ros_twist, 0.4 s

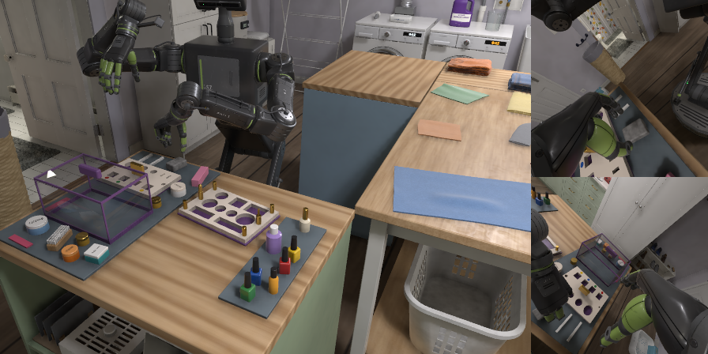R 474 -133 286, 0 0 -100, 100 0 0, 96, tips 15 -12 123, 21 106 124, 4 106 125, -13 107 122, -28 104 102. L 443 -6 88, 0 0 -100, 34 94 0, 54, tips 15 -13 125, 23 -82 126, 6 -82 126, -10 -40 66, -21 -39 60. Base. Camera 1535 667 698, -82 -27 -50, -32 95 1

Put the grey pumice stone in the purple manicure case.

right_twist: {linear: {x: 0.000, y: 0.000, z: 0.000}, angular: {x: 0.00, y: 0.00, z: 0.00}}
right_gripper: {position: 0.096}
right_thumb: {thumb_x: 0.000, thumb_y: 0.000, thumb_z: 0.000}
right_index: {index_x: 0.000, index_y: 0.000, index_z: 0.000}
right_middle: {middle_x: 0.000, middle_y: 0.000, middle_z: 0.000}
right_ring: {ring_x: 0.000, ring_y: 0.000, ring_z: 0.000}
right_little: {little_x: 0.000, little_y: 0.000, little_z: 0.000}
left_twist: {linear: {x: -0.002, y: 0.001, z: -0.079}, angular: {x: -0.01, y: -0.01, z: 0.00}}
left_gripper: {position: 0.054}
left_thumb: {thumb_x: 0.000, thumb_y: 0.000, thumb_z: 0.000}
left_index: {index_x: 0.000, index_y: 0.000, index_z: 0.000}
left_middle: {middle_x: 0.000, middle_y: 0.000, middle_z: 0.000}
left_ring: {ring_x: 0.000, ring_y: 0.000, ring_z: 0.000}
left_little: {little_x: 0.000, little_y: 0.000, little_z: 0.000}
cmd_vel: {linear: {x: 0.000, y: 0.000}, angular: {z: 0.000}}
